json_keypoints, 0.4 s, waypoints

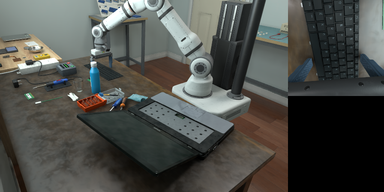R 415 -472 20, 0 0 -100, 99 10 0, 110. Base. Camera 945 730 546, -51 -71 -49, -82 57 2
{"arm": {"points": [414.7, -472.0, 139.6, 350.0, -478.6, 19.6, 479.3, -465.1, 19.6]}, "base": [0.0, 0.0, 0.000]}

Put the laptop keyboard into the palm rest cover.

{"arm": {"points": [416.5, -472.5, 134.1, 351.8, -479.1, 14.1, 481.1, -465.6, 14.1]}, "base": [0.1, 0.0, 0.000]}
